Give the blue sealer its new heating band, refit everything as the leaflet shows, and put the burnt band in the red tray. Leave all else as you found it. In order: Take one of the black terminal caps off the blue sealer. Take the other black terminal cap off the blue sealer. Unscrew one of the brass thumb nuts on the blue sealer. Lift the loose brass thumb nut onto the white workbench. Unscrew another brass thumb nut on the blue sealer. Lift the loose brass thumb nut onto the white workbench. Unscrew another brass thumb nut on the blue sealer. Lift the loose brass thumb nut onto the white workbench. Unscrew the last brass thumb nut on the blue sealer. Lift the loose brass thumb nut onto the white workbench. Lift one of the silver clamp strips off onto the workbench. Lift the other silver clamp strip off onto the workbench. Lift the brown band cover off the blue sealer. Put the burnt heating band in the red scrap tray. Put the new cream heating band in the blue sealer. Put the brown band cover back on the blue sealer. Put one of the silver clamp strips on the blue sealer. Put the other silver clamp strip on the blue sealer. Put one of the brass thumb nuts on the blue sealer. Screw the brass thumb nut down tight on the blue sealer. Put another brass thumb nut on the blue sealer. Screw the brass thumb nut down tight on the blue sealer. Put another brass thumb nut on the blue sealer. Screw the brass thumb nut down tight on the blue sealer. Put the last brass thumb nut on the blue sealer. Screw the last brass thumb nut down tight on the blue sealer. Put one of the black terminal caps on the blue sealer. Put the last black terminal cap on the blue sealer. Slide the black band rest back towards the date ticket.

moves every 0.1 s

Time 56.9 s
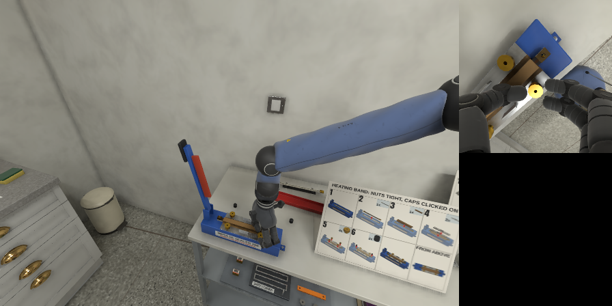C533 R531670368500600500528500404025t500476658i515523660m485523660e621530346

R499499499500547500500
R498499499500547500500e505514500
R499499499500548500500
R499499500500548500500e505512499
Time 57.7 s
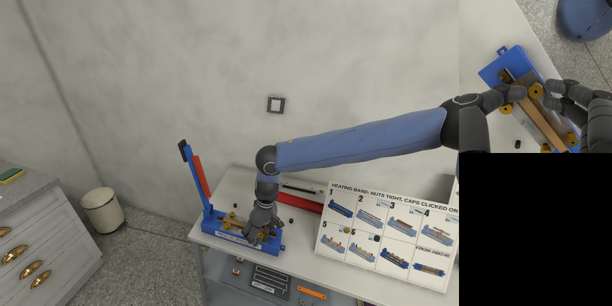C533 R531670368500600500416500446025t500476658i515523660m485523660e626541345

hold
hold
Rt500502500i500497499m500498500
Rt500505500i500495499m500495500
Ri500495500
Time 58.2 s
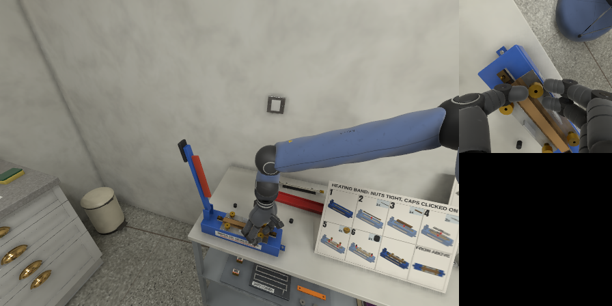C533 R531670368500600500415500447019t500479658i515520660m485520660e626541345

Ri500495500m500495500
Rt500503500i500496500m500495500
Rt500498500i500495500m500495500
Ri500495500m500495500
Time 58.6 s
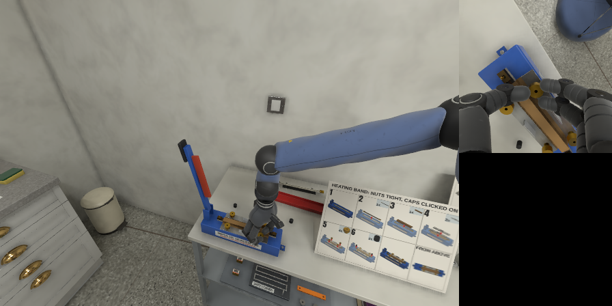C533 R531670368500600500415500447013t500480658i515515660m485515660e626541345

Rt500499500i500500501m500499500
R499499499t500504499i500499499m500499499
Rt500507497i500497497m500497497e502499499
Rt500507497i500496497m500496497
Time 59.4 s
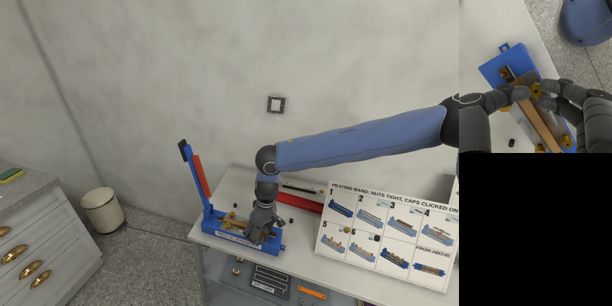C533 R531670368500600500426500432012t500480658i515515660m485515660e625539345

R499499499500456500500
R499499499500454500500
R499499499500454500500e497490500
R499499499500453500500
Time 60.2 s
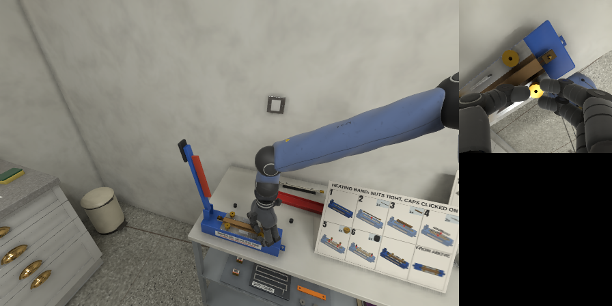C533 R531670368500600500559500419012t500481658i515515660m485515660e620529346

R500499499500452500500e494490500
R500499499500452500500
R500499499500452500500
R500499499500453500500e492488500
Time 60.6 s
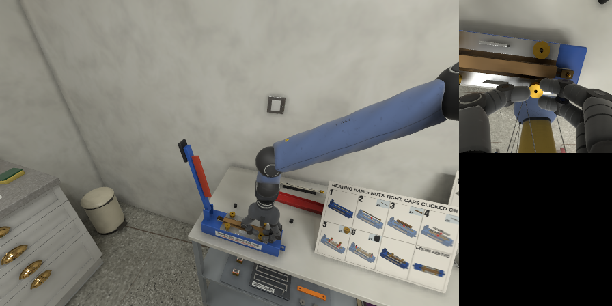C533 R531670368500600500598500481012t500481658i515515660m485515660e618524346

R500499500500452499500
R500499500500452499500
R500499500500452500500
R500499500500452500500e490488500
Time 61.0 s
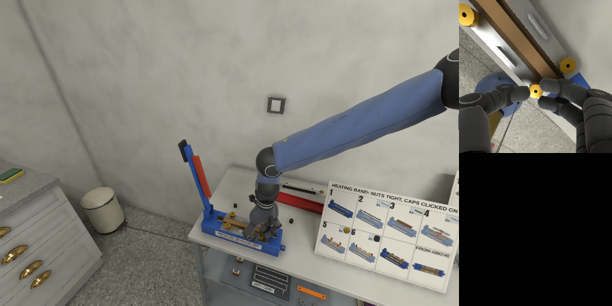C533 R531671368500600500585500552012t500480658i515515660m485515660e614518346

R499499500500452499500
R499498500500454499500
R500497500500469500500
R499496500
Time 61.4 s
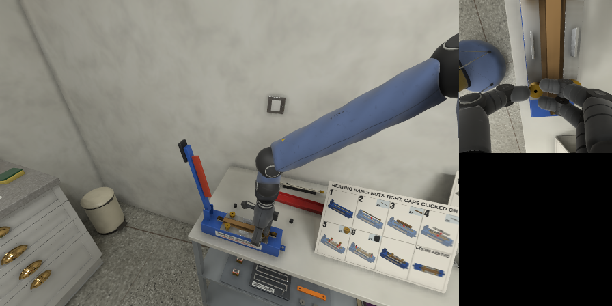C533 R531670368500600500544500590012t500480658i515515660m485515660e610512346

R499494500500498500500
R499493500
R499491500
R499491499
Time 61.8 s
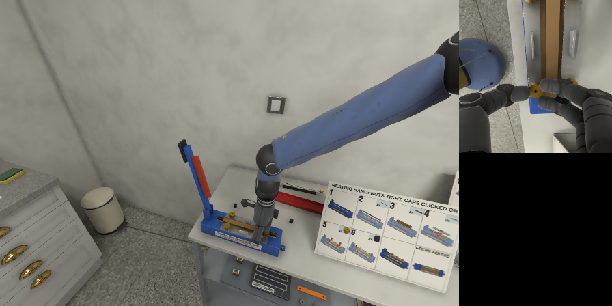C533 R531667368500600500544500590012t500480659i515515660m485515660e610511345

R499493499
hold
hold
hold
R503489502500514500500e506496495
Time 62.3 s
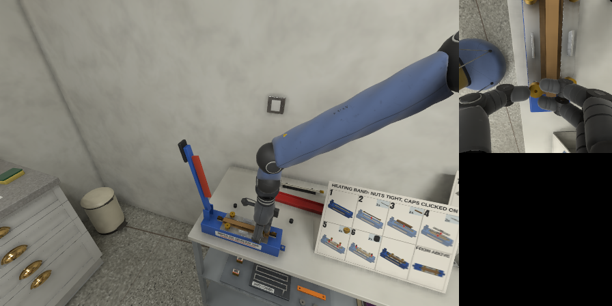C533 R531666368500600500544500590012t500480659i515515660m485515660e610510345

R510480505500529500500e516493490
R523480511500539500500e528498486
R536486519500546500500e535505484
R544492523500549500500
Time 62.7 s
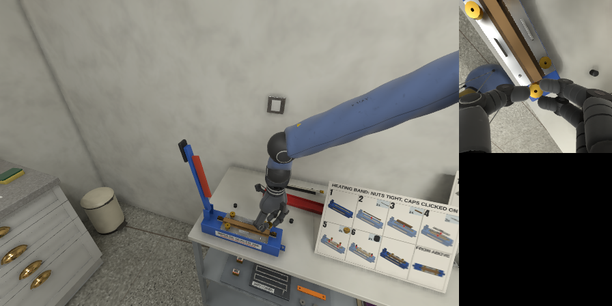C533 R541659374500600500586500551012t500480659i515515660m485515660e621508339

R545498524500549499500
R542506523500549499500
R536514520500550499500e527524492
R527524514501550499500e519530498
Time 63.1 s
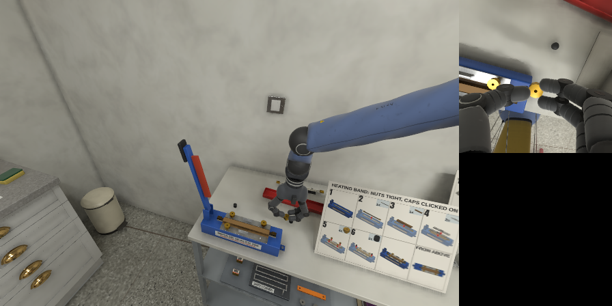C533 R560662384499600499597500477012t500481659i515515660m485515660e635516333

R518534509501550499500e513536503
R508543504501547499500
R501546500501543499500
R499538499501531499500t500508496
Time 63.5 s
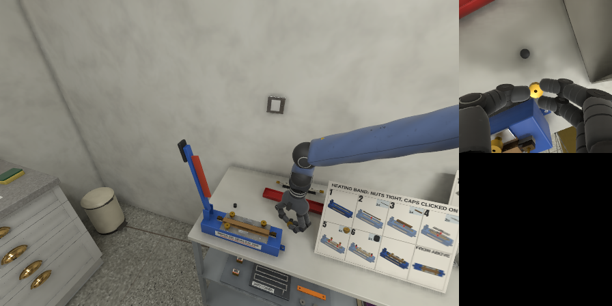C533 R565680387500600499557499418012t500481659i515515660m485515660e639534335

R498525498501518500500
R498511498501508500500
R499502498501502500500
hold
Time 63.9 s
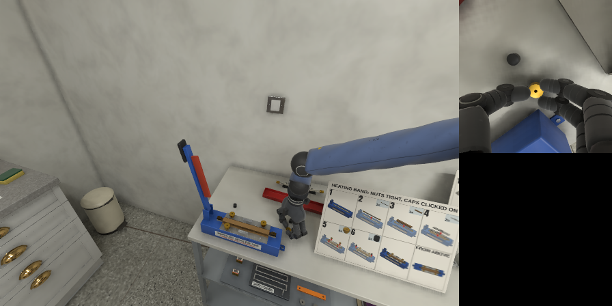C533 R565687386500600500542500409012t500481659i515515660m485515660e639541336

hold
Rt500506497i500495498m500495498
Rt500502499i500498499m500498499
Rt500499500i500501500m500501500
Rt500498500i500502500m500502500
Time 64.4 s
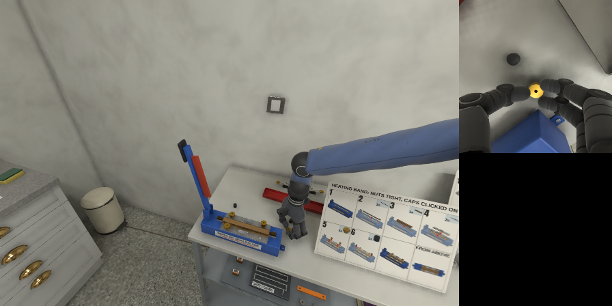C533 R565687387500600500542500409012t500480658i515516660m485515660e640541336

Rt500496500i500504500m500504500
Rt500495500i500506500m500506500
Rt500495500i500507500m500508500
Ri500506500
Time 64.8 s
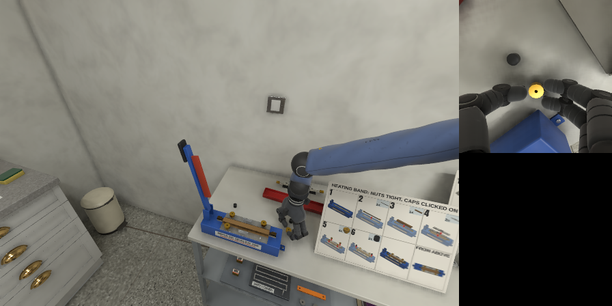C533 R565687387500600500542500409024t500475658i515522660m485522660e640541336

hold
hold
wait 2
R499496499500501500500
R499490499500508500500
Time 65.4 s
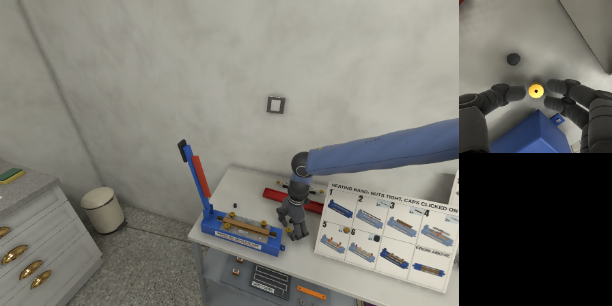C533 R565687386500600500542500409028t500474659i515525660m485524660e640540336

R499482500500518500500
R499476499500531500500
R498473499500541500500
R498472499500546500500
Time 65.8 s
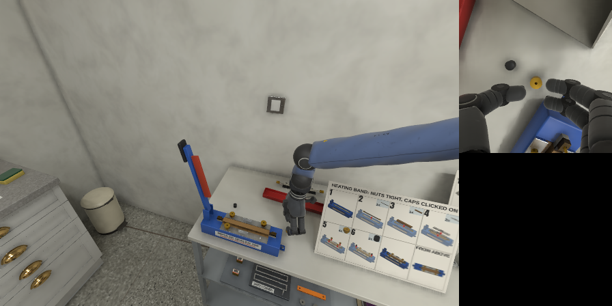C533 R565678387499600500498500400028t500474659i515525660m485524660e644539333

R497473499500547499500
R494476499499546499500
R491480499499545500500e502501499
R489483498500544500500e499501501
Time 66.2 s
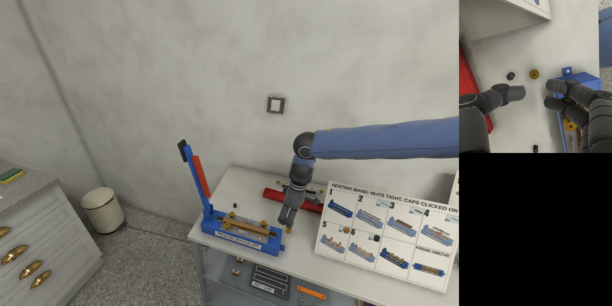C533 R563667386500600500433500426028t500474659i515525660m485524660e646539331

R486487497500543499500e496503504
R482490497500542500500e494508506
R479493497500543500500e491508508
R476496497500543500500
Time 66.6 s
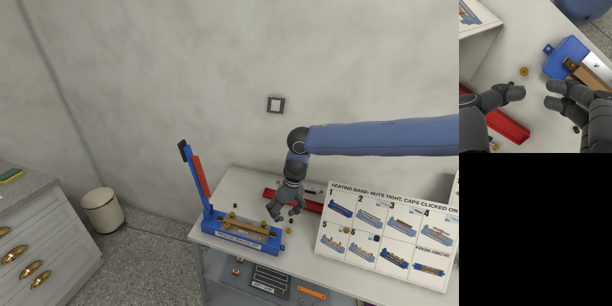C533 R556663386500600500401500483028t500474659i515525660m485524660e643541334

R474499496500542500500
R474499496500543500500e487512511
R474499496500543500500e487511511
R476500496500542500500e488512510
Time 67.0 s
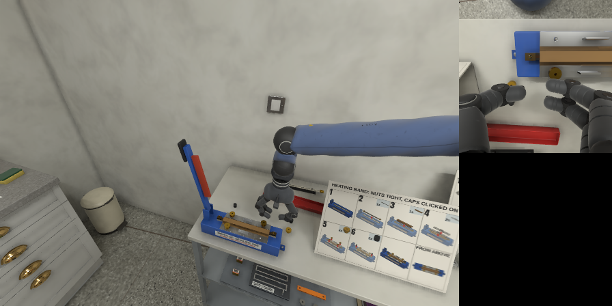C533 R546663384500600500412500548028t500474659i515525660m485524660e637546339

R476502497500543500500e487513510
R479504497500542500500e487509509
R485509497501540500500e485490508
R491514498501536500500e484476507
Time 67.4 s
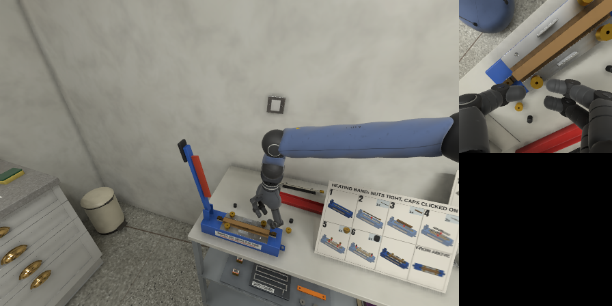C533 R537666383500600500459500591028t500474659i515525660m485524660e630546343

R496514499500522500500e491485504
R499510499500508500500
R500505499
hold
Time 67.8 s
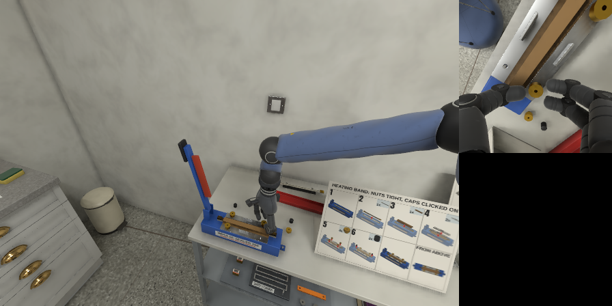C533 R537671383501600500478500598028t500474659i515525660m485524660e627543345

hold
hold
R498499499
Rt500507500i500495500m500495500
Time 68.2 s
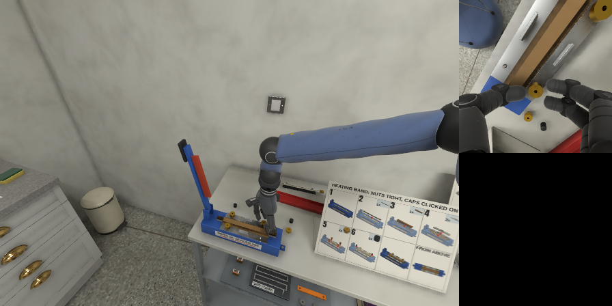C533 R536671383500600500478500598028t500474659i515525660m485524660e627543345

hold
Ri500495500m500495500
Rt500503500i500495500m500495500
Rt500497500i500495500m500495500
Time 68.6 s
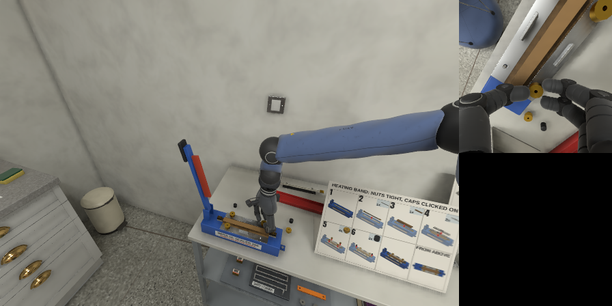C533 R536671383500600500478500597016t500480659i515518660m485518660e627543345

Rt500497500i500495500m500495500
Ri500495500m500495500
Ri500495500m500495500
Rt500501500i500499500m500499500
Rt500504499i500499499m500499499
Rt500506497i500497497m500497497
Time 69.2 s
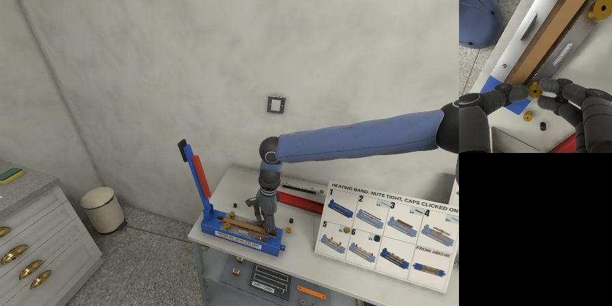C533 R536671383500600500478500598013t500479658i515514661m485514660e627543345

Rt500508496i500494496m500495496
Rm500494497
Rt500507497i500493497m500493497
R499498499500495500500
R499498499500478500500
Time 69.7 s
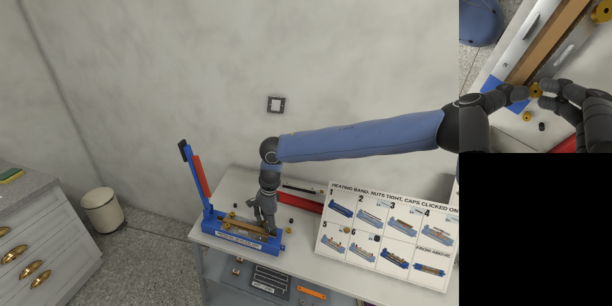C533 R536671383500600500470500595012t500480658i515515661m485514660e627543345

R499499499500461500500e499492500
R499499499500454500500
R499499499500452500500e494486501
R499499499500452500500
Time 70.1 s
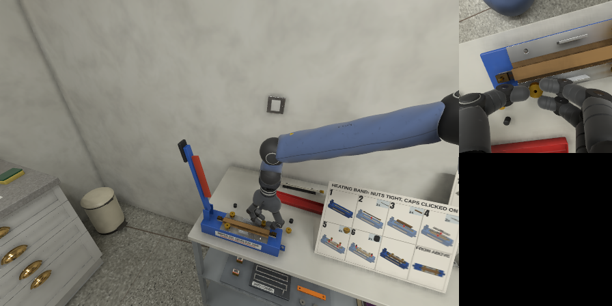C533 R536671383500600500415500553012t500480658i515515661m485514661e625537345

R499499499500453500500
R499499499500453500500e494488501
R499499499500453500500
R499499500500453499500
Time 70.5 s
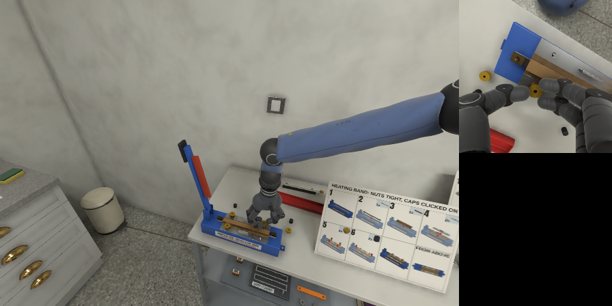C533 R536671383500600500400500492012t500480658i515514661m485514660e622532345

R499499500500453499500e493488501
R499499500500453500500e493485500
R499499500500453500500
R499499500500453500500e491487501
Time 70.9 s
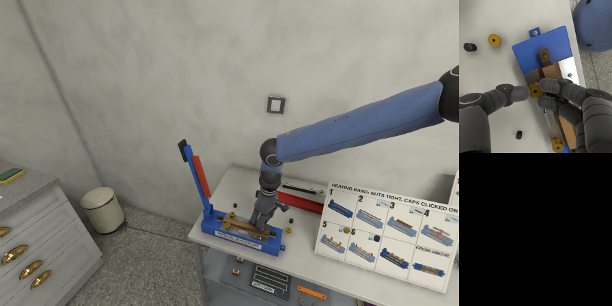C533 R536671383500600500438500421012t500480658i515515661m485514660e619525346

R499499500500453500500
R499499500500453499500
R499499500500452499500e489486501
R499499500500452500500
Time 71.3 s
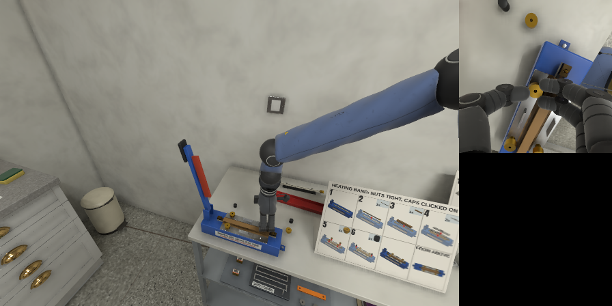C533 R536671383500600500507500400012t500480658i515515661m485514661e614518346

R499498500500453500500e488485500
R499498500500453500500
R499498500500452499500e486485501
R499498500500452499500
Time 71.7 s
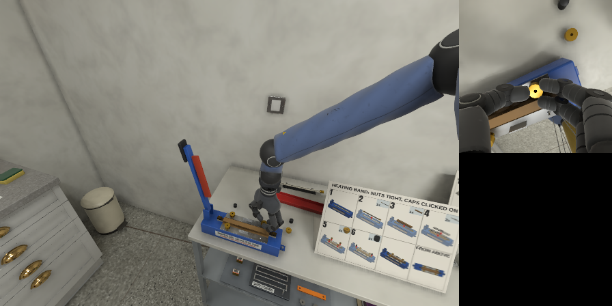C533 R536671383500600500572500431012t500480659i515515661m485514661e608511346

R499498500500452500500e485486500
R499498500500451500500
R499498500500450500500e483486500
R499498500500451500500
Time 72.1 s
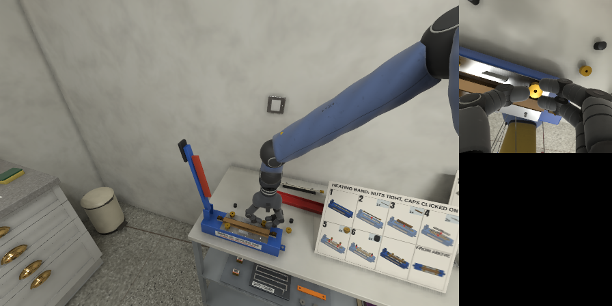C533 R536671383500600500600500500012t500480659i515515661m485514661e601504346

R499498500500451500500e482486500
R499498500500451500500
R499498500501452500500
R499498500501453500500
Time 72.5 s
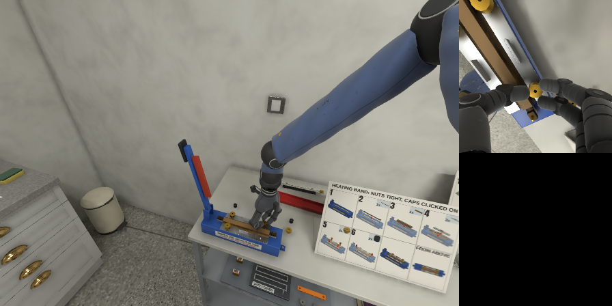C533 R537671383499600500573500568012t500480659i515514661m485514661e593498345

R499498500500463499500e489496501
R499498500500482499500
hold
R499499500500500500500
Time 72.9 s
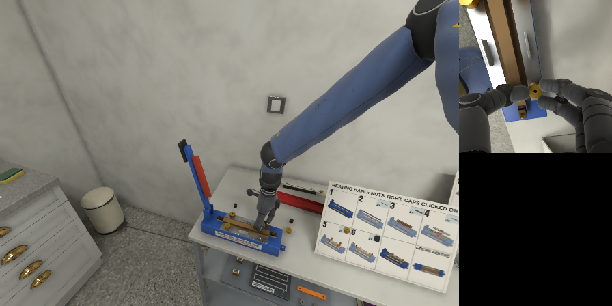C533 R537671383500600500554500584012t500480659i515514661m485514661e590496345

hold
hold
R499499500500502500500t500504498i500496498m500496498e506505501
R499499500500504500500t500501500i500499500m500499500e512510502
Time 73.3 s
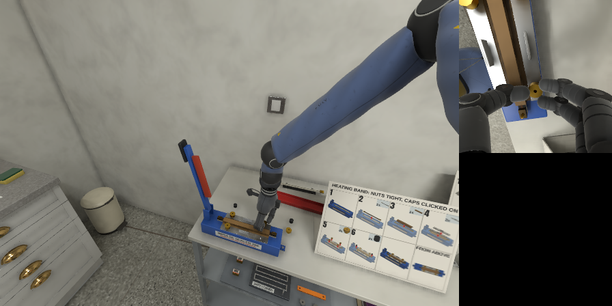C533 R537671383500600500555500584012t500480659i515514661m485514661e591496346

R499499500500509500500t500499500i500501500m500501500e520517502
R499499500501516500500t500497500i500503500m500503500e529525502
R498499499501530500500t500496500i500505500m500505500e546544503
R499500498500543500500t500494500i500509500m500509500e553559503
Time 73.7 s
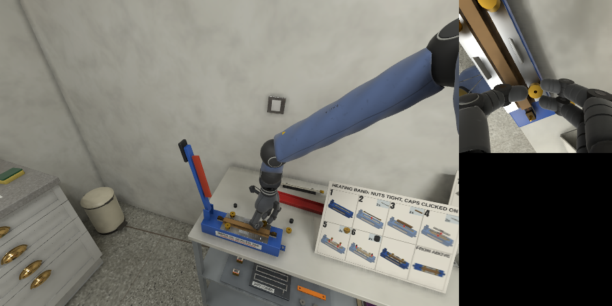C533 R536671383499600500580500559019t500476659i515517661m485517661e605507346

R500500499500548500500t500498500
R499499499500549500500i500505499
R497498498500549499500i500501499
R498499498500548499500t500501500m500500499
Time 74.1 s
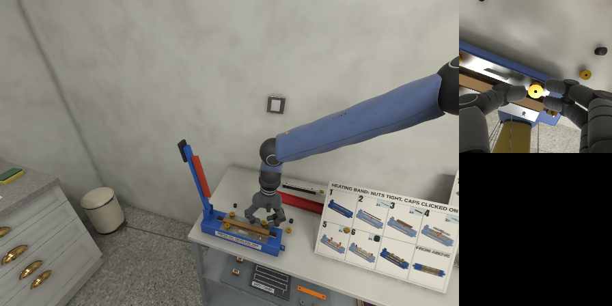C533 R536671383500600500599500488026t500475659i515523660m485523661e616521346

R499500499500548500500
R500500499500548500500e512517499
R499499499500548500500
R499499500500548500500
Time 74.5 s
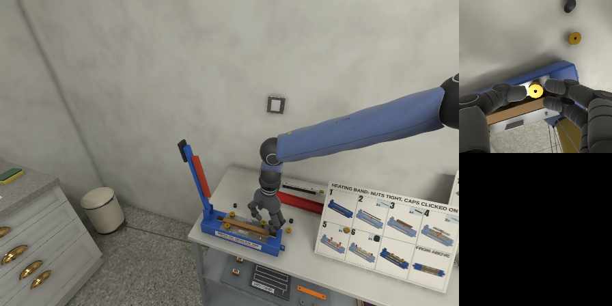C533 R536671383500600500565500424025t500475659i515523660m485523660e621529346

R499499499500548500500e506516500
R498499499501548500500
R498499499500549499500
R499499499500546500500e504514500
